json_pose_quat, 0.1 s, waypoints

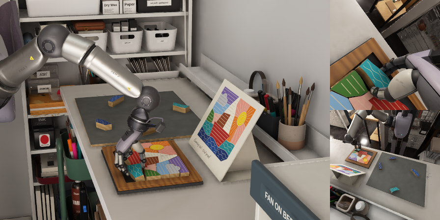R 435 -420 37, 29 4 -96, -96 -1 -29, 33, tips 13 16 104, 20 62 106, 5 62 105, -8 36 47. Base. Camera 139 -1770 675, 26 91 -32, 96 -27 0
{"arm": {"position": [0.435, -0.420, 0.037], "rotation": [0.116, -0.704, 0.695, -0.092], "gripper": 0.033, "thumb": [0.013, 0.016, 0.104], "index": [0.020, 0.062, 0.106], "middle": [0.005, 0.062, 0.105], "ring": [-0.008, 0.036, 0.047]}, "base": [0.000, 0.000, 0.000]}

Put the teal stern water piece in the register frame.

{"arm": {"position": [0.438, -0.421, 0.036], "rotation": [0.118, -0.707, 0.692, -0.087], "gripper": 0.019, "thumb": [0.013, 0.027, 0.102], "index": [0.020, 0.056, 0.105], "middle": [0.005, 0.057, 0.104], "ring": [-0.008, 0.035, 0.048]}}
